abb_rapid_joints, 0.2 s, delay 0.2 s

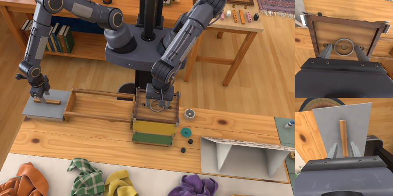R joints 29 41 -14 89 -11 39 59, 409 -493 99, 0 0 -100, -100 0 0, 42. L joints -17 39 3 88 -24 62 33, 487 84 259, 0 0 -100, 1 -100 0, 76. Torso joints 568. Camera 1058 42 1122, -57 -1 -82, -9 99 6
T_ROB_R: MoveAbsJ [29.3,40.7,-13.9,89.4,-10.9,38.8,58.9], vmax, fine, tool0;
T_ROB_R: g_MoveTo 41.8;
T_ROB_L: MoveAbsJ [-16.7,39.3,3.2,88.4,-23.5,61.8,32.7], vmax, fine, tool0;
T_ROB_L: g_MoveTo 75.7;
Set_torso [567.7];

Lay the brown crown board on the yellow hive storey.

T_ROB_L: MoveAbsJ [-14.3,37.7,3.2,83.5,-22.0,67.9,28.9], vmax, fine, tool0;
T_ROB_L: g_MoveTo 41.7;
